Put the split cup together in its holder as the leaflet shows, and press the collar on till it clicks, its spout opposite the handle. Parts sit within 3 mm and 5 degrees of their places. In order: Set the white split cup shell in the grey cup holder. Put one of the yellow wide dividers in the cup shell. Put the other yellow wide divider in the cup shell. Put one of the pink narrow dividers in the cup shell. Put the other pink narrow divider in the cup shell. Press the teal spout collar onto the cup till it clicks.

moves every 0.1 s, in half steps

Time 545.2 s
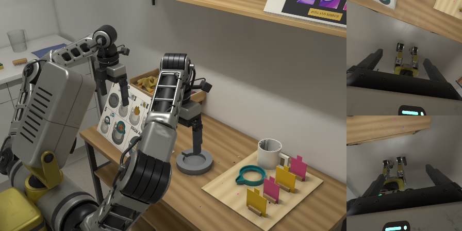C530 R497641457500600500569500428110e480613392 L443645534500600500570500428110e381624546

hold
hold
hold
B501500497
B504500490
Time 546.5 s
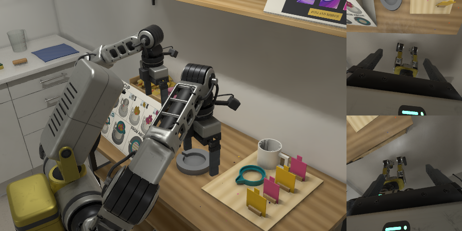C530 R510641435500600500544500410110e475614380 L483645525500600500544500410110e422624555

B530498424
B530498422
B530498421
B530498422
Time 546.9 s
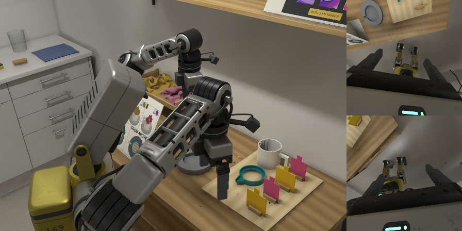C530 R515641419500600500524500403110e468614371 L507645513500600500525500403110e458624554

B529498424
B528498428
B526498433
B524498439
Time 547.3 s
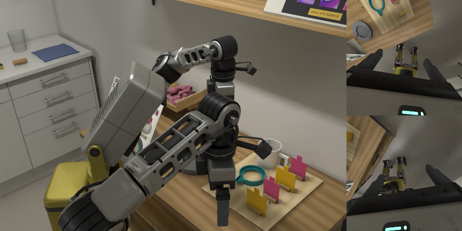C530 R516641401500600500502500400110e459614365 L529645494500600500502500400110e491624545

B521499445
B518499453
B514499462
B510500472
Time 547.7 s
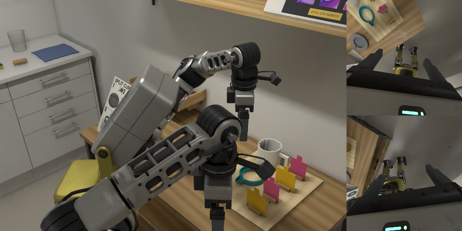C530 R514641388500600500486500401110e453614362 L542645478500600500487500401110e511624535

R500498502 L498498502 B507500482
B503500492
R500500502 B501500500
B500500507
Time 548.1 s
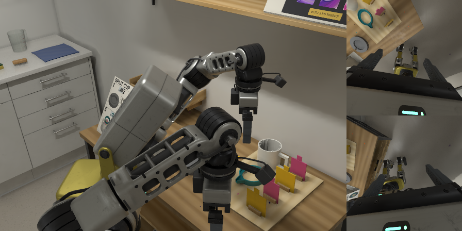C530 R514640386500600500484500401110e452613361 L544645476500600500485500401110e515624533

B500500513
B500500519
B500500524
R500500502 L500500502 B500500529
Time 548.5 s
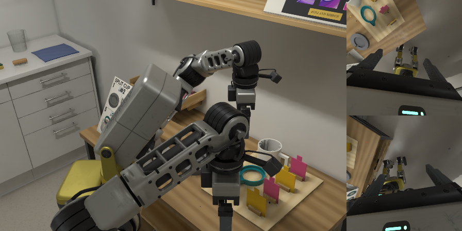C530 R518641391500600500491500400110e457613362 L542645482500600500491500400110e511624537

B500500535
B500500540
B500500545
B500500550
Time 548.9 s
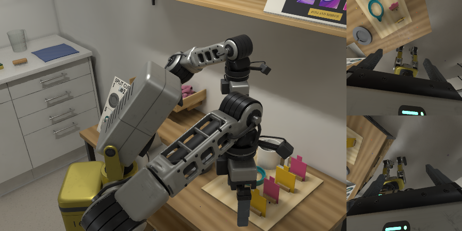C530 R527641401500600500503500400110e469613364 L539645495500600500504500400110e501624544

B500500555
B500500559
R502500502 L498500502 B500500563
B500500566
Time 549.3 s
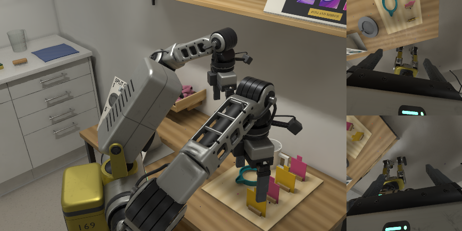C530 R535641416500600500519500402110e486613370 L531645510500600500520500402110e485624553

B500500570
L500500500 B500500573
B500500576
B500500578
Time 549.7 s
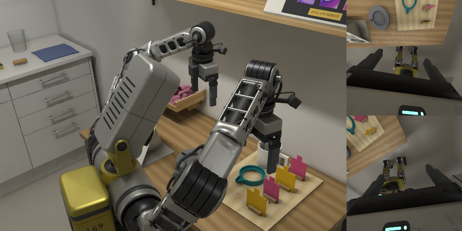C530 R543641437500600500541500409110e505613382 L518645528500600500541500409110e463624560

B500500580
B500500581
B500500583
B500500584
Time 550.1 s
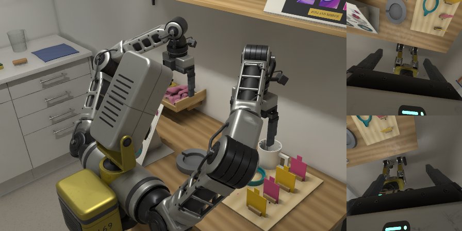C530 R545641462500600500562500422110e522613400 L499645544500600500563500422110e437624562

B500500584
B500500584
B500500584
B500500583
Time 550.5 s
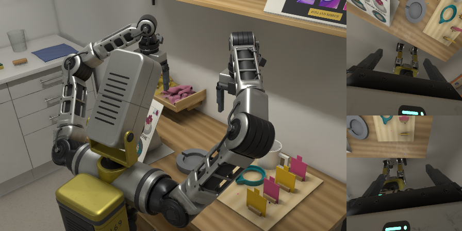C530 R540641491500600500582500443110e535613422 L472645556500600500582500443110e411624556

B500500582
B500500581
B500500579
B500500576
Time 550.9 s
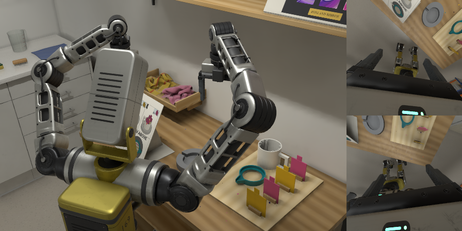C530 R529641514500600500594500465110e541613446 L447645560500600500594500465110e388624545

L500500500 B500500574
B500500571
B500500567
B500500563
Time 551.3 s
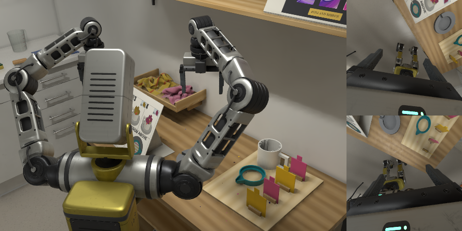C530 R516641531500600500599500486110e542613467 L426645559500600500599500486110e371624531

B500500560
B500500556
B500500551
B500500546
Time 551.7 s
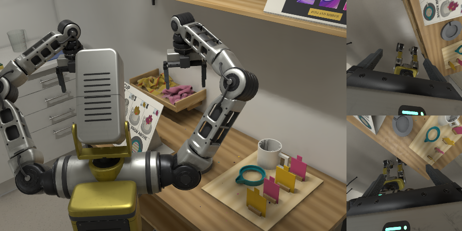C530 R503641542500600500600500502110e539613484 L409645554500600500600500503110e360624517

R502500498 L502500500 B500500542
B500500537
B500500531
B500500525
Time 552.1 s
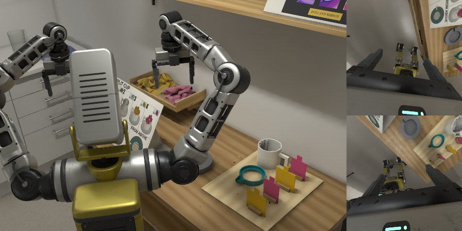C530 R495641547500600500599500512110e536613495 L400645550500600500599500513110e354624507

B500500520
B500500515
R502500500 L502500500 B500500509
hold
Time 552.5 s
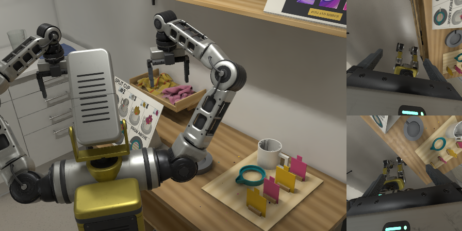C530 R490641549500600500599500517110e534613499 L396645548500600500598500517110e352624503

hold
hold
hold
E497500
E480499
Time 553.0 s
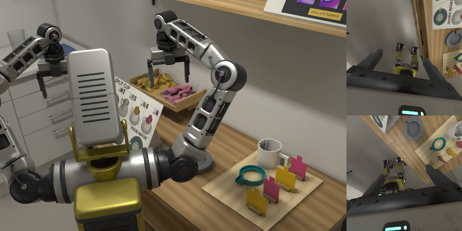C530 R491641549500600500599500517110e534613499 L396645548500600500598500517110e352624503

E450497
E416495
E391494
E382493
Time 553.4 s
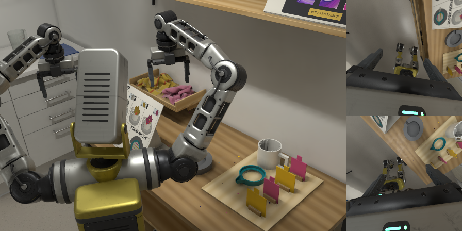C530 R491641549500600500599500517110e534613499 L396645548500600500598500517110e352624503

E391494
E416495
hold
hold
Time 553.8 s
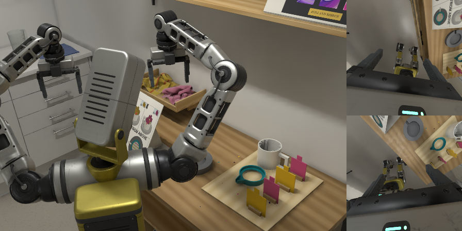C530 R491641549500600500599500517110e534613499 L396645548500600500598500517110e352624503

hold
hold
hold
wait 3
R506500501500502500500
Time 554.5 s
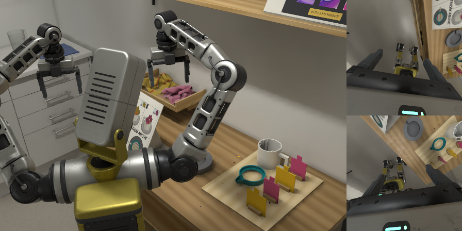C530 R491641549500600500599500517110e534613499 L396645548500600500598500517110e352624503

R515498502503504501500
R530498503504508500500
R543498501504512500500e518506477
R558498502507516500500e522508467
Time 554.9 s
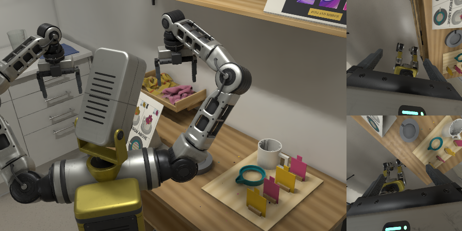C530 R498640550500600503600500509110e537615496 L396645548500600500598500517110e352624503

R569500502508518502500e530514465
R582504499508520502500e536520463
R589508496508524502500e538524460
R596516492507524503500e542530457
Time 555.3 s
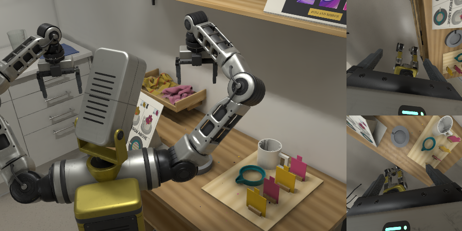C530 R517641549499599510600502493110e545619488 L396645548500600500598500517110e352624503

R600524487505524504500e545538458
R602534486503524505500e546546460
R601546484501524506500e545554463
R595558483500520507500e543560466
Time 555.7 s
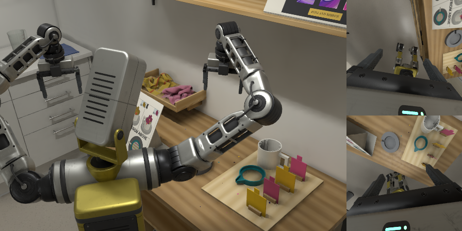C530 R539650546496599513597507475110e555629479 L396645548500600500598500517110e352624503

R586566487500516507500e541564472
R574576490497514507500
R560584494494510506500
R547588499493506507500e531572500
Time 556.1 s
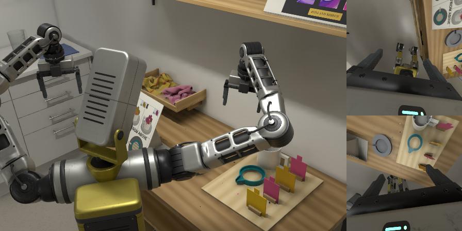C530 R554668544491599511593513466110e564645474 L396645548500600500598500517110e352624503

R532588506492502505500e528572511
R517586513493496504500e523568518
R504582518494492501500e519562523
R493576523494490499500e514556529
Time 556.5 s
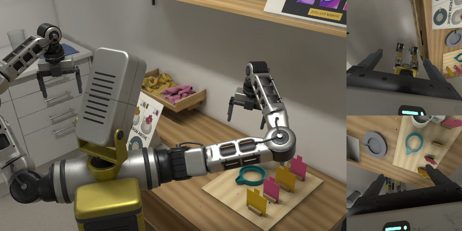C530 R557686547487599506594514469110e570660478 L396645548500600500598500517110e352624503

R485566526493488497500e509548537
R480558529495486496500e505544539
R476548529497486495500e503534538
R475540528497486492500e500528538
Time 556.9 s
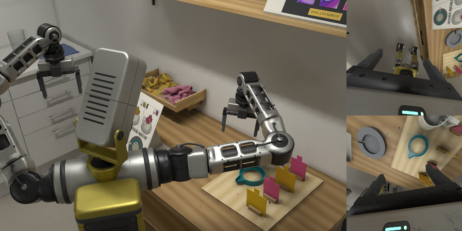C530 R552698553490600501597510479110e571669486 L396645548500600500598500517110e352624503

R476532526499486491500e499522536
R478526525499486491500
R480518522500488493500
R483514518500490493500
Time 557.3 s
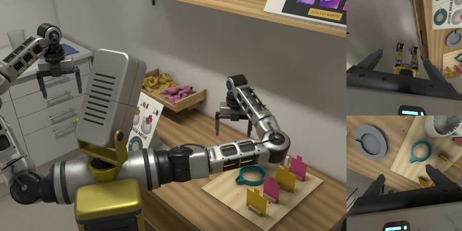C530 R548704559497600500599503488110e570673493 L396645548500600500598500517110e352624503

R485510514500490493500
R489506512501492494500
R494504506
hold
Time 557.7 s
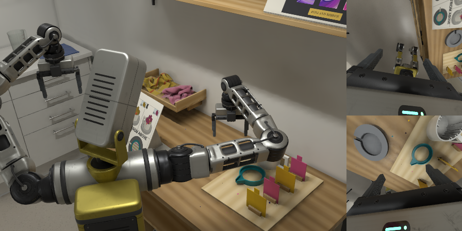C530 R546705561500600500600500493110e570674497 L396645548500600500598500517110e352624503

R500500500
hold
hold
R513506506
R532512513
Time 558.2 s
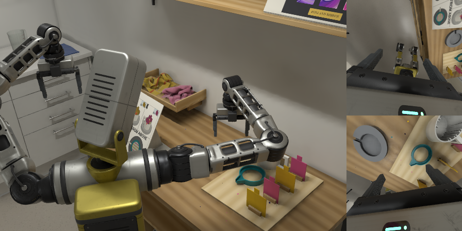C530 R548706562500600500600500493110e570674497 L396645548500600500598500517110e352624503

R550518520500502500500
R568524526500504500500
R581530532500504500500
R585532534502504499500
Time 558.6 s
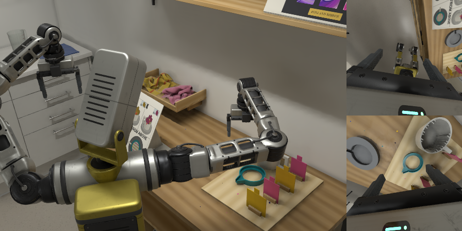C530 R561710567499600500600501491110e569674498 L396645548500600500598500517110e352624503

R585532534501504497500
R585530534501506497500
R588532535
R589534537502504499500
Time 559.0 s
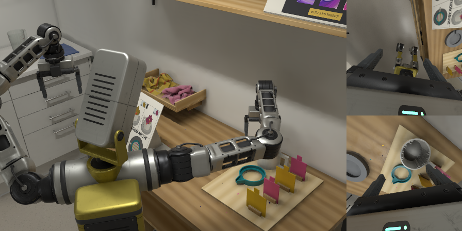C530 R583719575500600500599500487110e567677505 L396645548500600500598500517110e352624503

R582532534502504499500
R572528528502504499500
R548526520
R524526511
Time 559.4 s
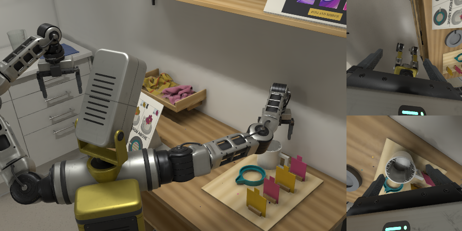C530 R595725580499600501599501485110e562680516 L396645548500600500598500517110e352624503

R509516506499500498500
R504504502
hold
hold
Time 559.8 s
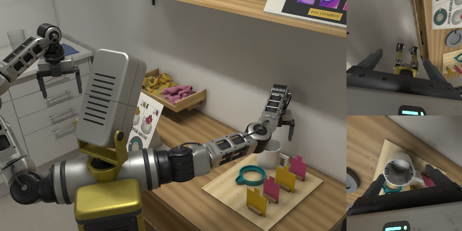C530 R596726580500600500599500485110e561681518 L396645548500600500598500517110e352624503

R490506495
R478516490
R473526486
R472536489
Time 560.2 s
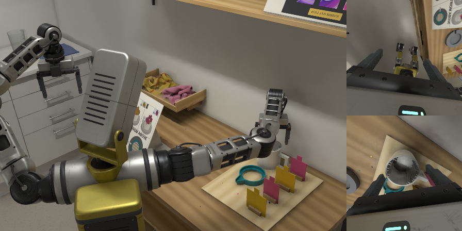C530 R592731578500600500599500484110e564682512 L396645548500600500598500517110e352624503

R484546493
R496550498500500500500
R500542500
R500530500
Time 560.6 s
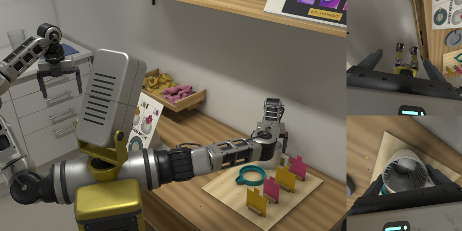C530 R590740578500600500599500484110e565683510 L396645548500600500598500517110e352624503

R500514500
R500504500
hold
R500500500500500500460
R500500500500500500460
R500500500500500500460
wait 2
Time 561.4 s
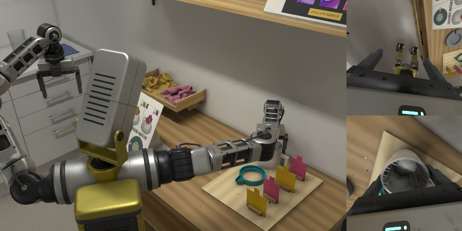C530 R590742578500600500599500484110e565684510 L396645548500600500598500517110e352624503

hold
R498500501500500500490
R498500501500500500490
R500500500500500500490
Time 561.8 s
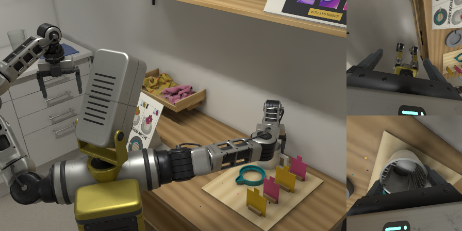C530 R590742578500600500599500484098e565684510 L396645548500600500598500517110e352624503

hold
hold
R500482500
R500464500500498500500
R492448503500486500500
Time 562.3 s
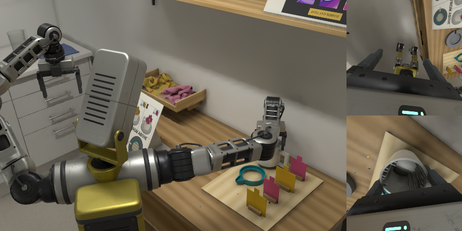C530 R590736578500600500599500486098e565683510 L396645548500600500598500517110e352624503

R479444504500472500500
R464452503500450500500
R457466503500434500500
R455484504500436500500
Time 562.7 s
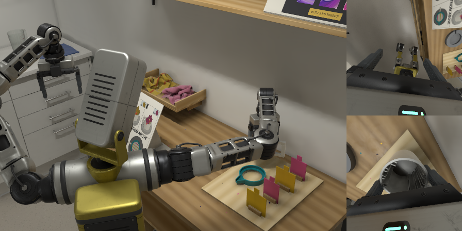C530 R583728579500600500598499520098e566681509 L396645548500600500598500517110e352624503

R461494505500448500500
R478498502500470500500
hold
R500500500
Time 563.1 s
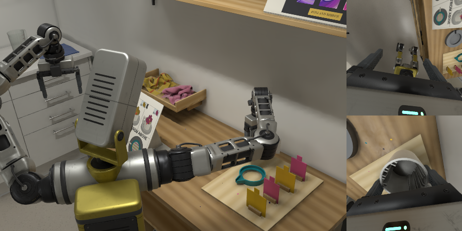C530 R578727579500600500590499544098e566681508 L396645548500600500598500517110e352624503

hold
R496500500500496500500
R483498503500478500500e502492499
R468498506500458500500
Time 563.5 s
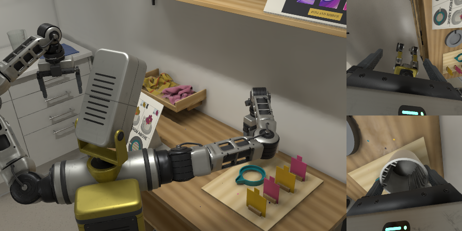C530 R575727580500600501584500554098e566680508 L396645548500600500598500517110e352624503

R454500505500440500500
R447504505500428500500
R443502507500424500500
R441500508500424500500
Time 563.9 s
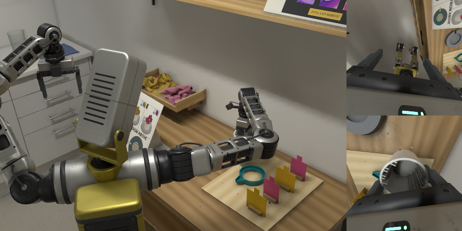C530 R564728581500600501544499590098e566680509 L396645548500600500598500517110e352624503

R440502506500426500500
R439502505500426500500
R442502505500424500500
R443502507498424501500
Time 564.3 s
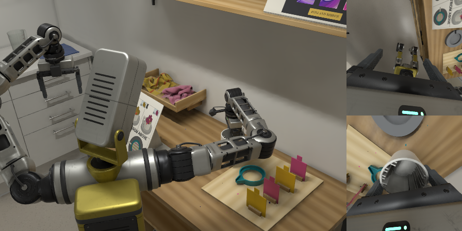C530 R552728582500600501494499600098e565682511 L396645548500600500598500517110e352624503

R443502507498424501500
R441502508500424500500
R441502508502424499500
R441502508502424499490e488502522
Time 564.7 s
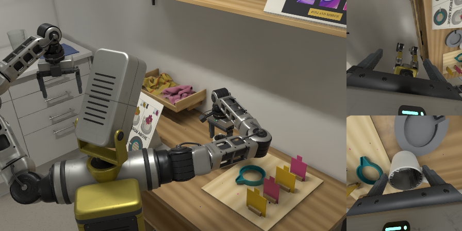C530 R538729584500600500434500575088e562684516 L396645548500600500598500517110e352624503

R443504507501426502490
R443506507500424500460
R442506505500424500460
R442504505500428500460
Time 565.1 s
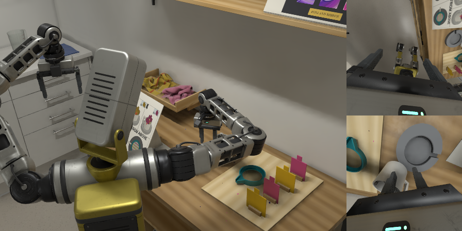C530 R525730586500600500404500527029e559686522 L396645548500600500598500517110e352624503

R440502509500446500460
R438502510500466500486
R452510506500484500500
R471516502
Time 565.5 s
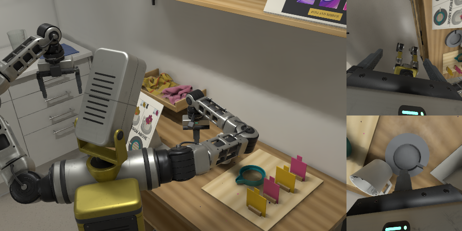C530 R514732587501600500400500505000e554688528 L396645548500600500598500517110e352624503

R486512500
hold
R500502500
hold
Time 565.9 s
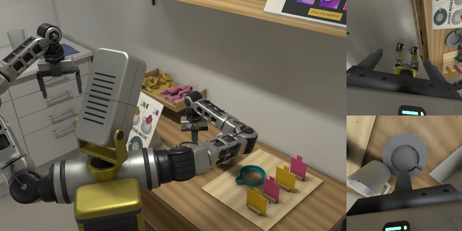C530 R512733587500600500400500505000e553689528 L396645548500600500598500517110e352624503

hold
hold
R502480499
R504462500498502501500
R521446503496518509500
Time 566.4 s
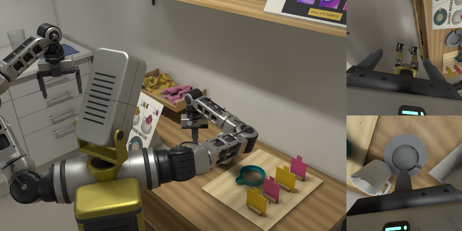C530 R513729587500600500400500506000e553688529 L396645548500600500598500517110e352624503

R542442507495536515532
R569462509491546520500
R587488512488550522540
R596498514487552520540
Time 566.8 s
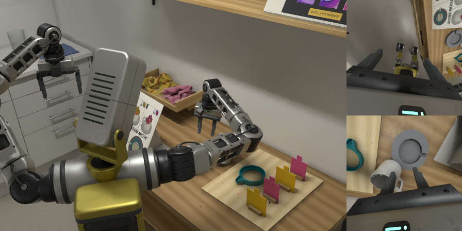C530 R527721589485599496408488537050e556685525 L396645548500600500598500517110e352624503

R593500513484552519540e508488490
R587502512483548518538
R580504511483542515500
R554516507489528509500
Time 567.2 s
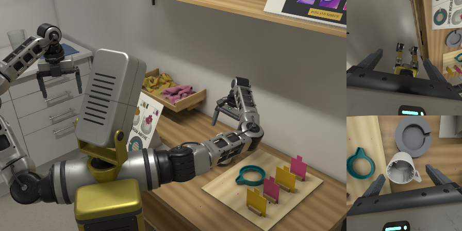C530 R546721592469595492430483570110e556683526 L396645548500600500598500517110e352624503

R526524505495512503500
R508518502
hold
hold
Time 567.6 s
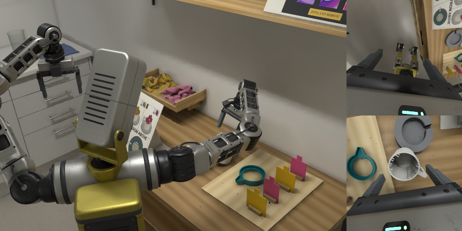C530 R550724592467594491434483574110e555684527 L396645548500600500598500517110e352624503

hold
R497512499500502500500
R494528499
R489540497
